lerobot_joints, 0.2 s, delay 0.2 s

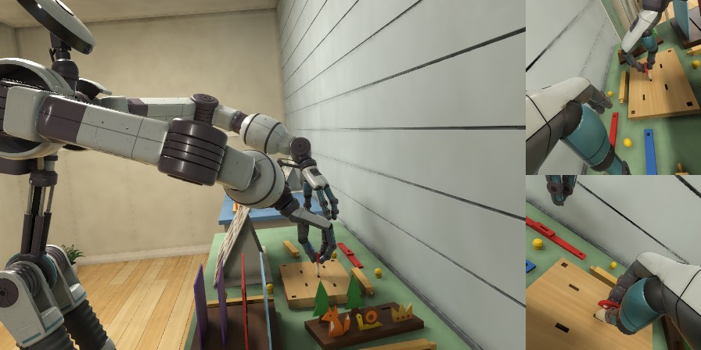R joints 88 27 -102 94 34 -64 85, 744 2 853, 1 0 -100, 100 0 1, 0, tips 22 47 152, 29 67 154, 6 67 154. L joints 107 44 -120 75 137 -38 -61, 797 256 934, 0 0 -100, -43 90 0, 119, tips 21 14 152, 30 -130 154, 6 -130 154. Torso joints 534. Base. Camera 555 -1224 1252, 4 99 -11, 100 -5 -9
{"right_j1.pos": 88.3, "right_j2.pos": 27.4, "right_j3.pos": -101.7, "right_j4.pos": 93.8, "right_j5.pos": 34.0, "right_j6.pos": -64.4, "right_j7.pos": 85.5, "right_grip.pos": 0, "right_thumb_x.pos": 22.0, "right_thumb_y.pos": 46.8, "right_thumb_z.pos": 152.2, "right_index_x.pos": 29.4, "right_index_y.pos": 67.3, "right_index_z.pos": 154.2, "right_middle_x.pos": 6.3, "right_middle_y.pos": 67.4, "right_middle_z.pos": 153.8, "left_j1.pos": 107.5, "left_j2.pos": 44.0, "left_j3.pos": -120.5, "left_j4.pos": 74.5, "left_j5.pos": 136.7, "left_j6.pos": -38.2, "left_j7.pos": -61.0, "left_grip.pos": 100, "left_thumb_x.pos": 21.4, "left_thumb_y.pos": 13.6, "left_thumb_z.pos": 151.9, "left_index_x.pos": 29.9, "left_index_y.pos": -129.6, "left_index_z.pos": 153.6, "left_middle_x.pos": 5.8, "left_middle_y.pos": -130.2, "left_middle_z.pos": 154.5, "t1.pos": 534.4, "forward.pos": 0.0, "left.pos": 0.0, "turn_left.pos": 0.0}

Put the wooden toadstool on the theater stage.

{"right_j1.pos": 87.8, "right_j2.pos": 27.3, "right_j3.pos": -101.8, "right_j4.pos": 93.6, "right_j5.pos": 33.0, "right_j6.pos": -64.2, "right_j7.pos": 85.9, "right_grip.pos": 0, "right_thumb_x.pos": 25.4, "right_thumb_y.pos": 66.7, "right_thumb_z.pos": 144.4, "right_index_x.pos": 28.8, "right_index_y.pos": 53.1, "right_index_z.pos": 148.2, "right_middle_x.pos": 6.6, "right_middle_y.pos": 59.8, "right_middle_z.pos": 150.0, "left_j1.pos": 107.5, "left_j2.pos": 44.0, "left_j3.pos": -120.5, "left_j4.pos": 74.5, "left_j5.pos": 136.7, "left_j6.pos": -38.2, "left_j7.pos": -61.0, "left_grip.pos": 100, "left_thumb_x.pos": 21.4, "left_thumb_y.pos": 13.5, "left_thumb_z.pos": 151.9, "left_index_x.pos": 29.9, "left_index_y.pos": -129.6, "left_index_z.pos": 153.6, "left_middle_x.pos": 5.8, "left_middle_y.pos": -130.1, "left_middle_z.pos": 154.5, "t1.pos": 534.4, "forward.pos": -0.1, "left.pos": -0.1, "turn_left.pos": 0.0}
